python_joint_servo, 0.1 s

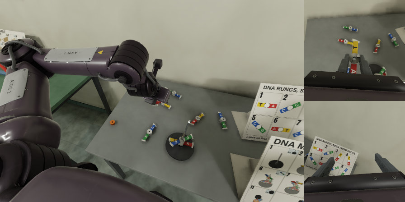R joints 35 108 -42 65 3 58 -105, 509 -668 456, 91 36 -20, 41 -80 43, 110. L joints 103 55 -86 135 -84 -24 -17, 478 161 252, 65 -6 -76, -8 -100 0, 27. Torso joints 689. Base. Head 26 47. Camera 125 33 620, 61 30 -73, 44 -90 0
right.servo_j([0.615, 1.886, -0.740, 1.138, 0.052, 1.018, -1.825])
right.gripper.move(0.110)
left.servo_j([1.796, 0.968, -1.506, 2.354, -1.462, -0.415, -0.289])
left.gripper.move(0.027)
torso.move(0.689)
base.move(0.000, 0.000, 0.000)
head.move(0.455, 0.820)

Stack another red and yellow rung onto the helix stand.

left.servo_j([1.997, 0.833, -1.642, 2.416, -1.456, -0.332, -0.086])
left.gripper.move(0.000)
head.move(0.454, 0.820)
